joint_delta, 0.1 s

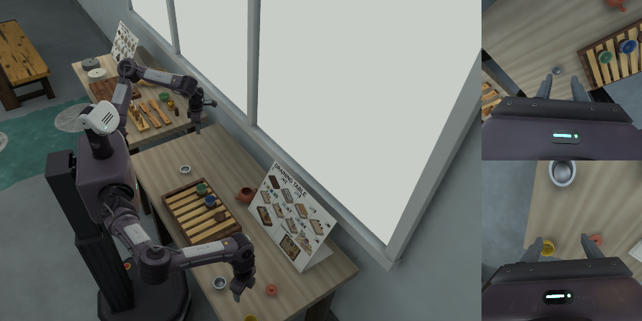R joints 119 70 -134 86 -74 10 -27, 460 -483 118, 0 0 -100, 76 66 1, 76. L joints 148 46 -137 103 -81 35 -62, 465 294 314, 0 0 -100, -28 -96 0, 37. Torso joints 729. Base. Camera 268 -1129 1440, 20 70 -69, 96 -28 -1

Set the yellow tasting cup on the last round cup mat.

R430504540391510511414500 L499500500500501499501500 T501 B500500500
